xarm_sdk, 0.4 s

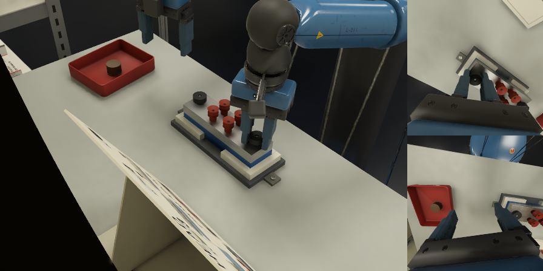R 415 -198 127, 0 0 -100, -28 96 0, 85. L 447 89 72, 1 -1 -100, 39 -92 1, 27. Base. Camera 920 455 608, -51 -54 -67, -73 68 1
right.set_servo_cartesian([415.2, -198.1, 126.8, 179.8, 0.0, -163.5])
right.set_gripper_position(768)
left.set_servo_cartesian([446.7, 88.8, 71.7, 179.2, -0.3, 23.3])
left.set_gripper_position(245)
base.move(0.0, 0.0, 0.0)

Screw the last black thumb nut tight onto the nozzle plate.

left.set_servo_cartesian([446.8, 88.8, 71.4, 179.3, -0.3, 7.8])
left.set_gripper_position(381)
